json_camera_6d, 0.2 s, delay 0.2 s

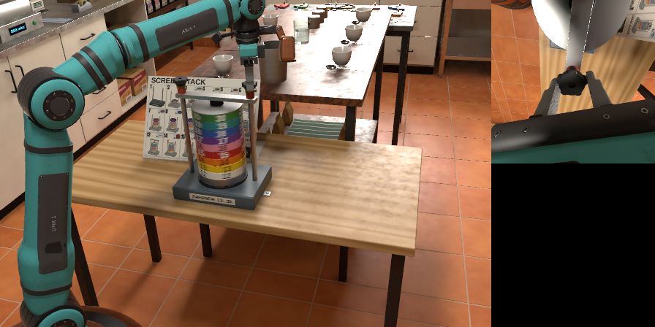R 12 -226 1424, 6 87 49, -4 -49 87, 41. Base. Camera 876, -6 -87 -49
{"arm": {"position": [0.012, -0.226, 1.424], "rotation": [-0.998, 0.069, -0.007, -0.040, -0.488, 0.872], "gripper": 0.041}, "base": [0.000, 0.000, 0.000]}

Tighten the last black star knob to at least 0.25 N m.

{"arm": {"position": [0.012, -0.225, 1.423], "rotation": [-0.514, -0.403, 0.758, 0.856, -0.299, 0.422], "gripper": 0.031}, "base": [0.000, 0.000, 0.000]}
